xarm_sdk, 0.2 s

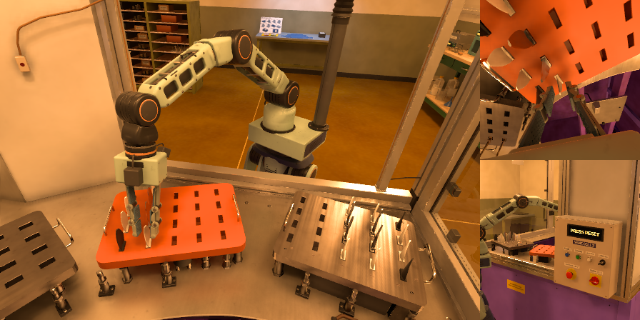R 732 74 150, 21 14 -97, -55 83 0, 30. Base. Camera 946 520 637, -66 -52 -54, -63 77 3
arm.set_servo_cartesian([731.7, 74.2, 150.4, -179.8, 14.6, -146.4])
arm.set_gripper_position(185)
base.move(0.0, 0.0, 0.0)

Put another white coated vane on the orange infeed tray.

arm.set_servo_cartesian([731.7, 74.2, 155.9, -179.8, 14.6, -146.4])
base.move(-0.1, -0.1, 0.0)
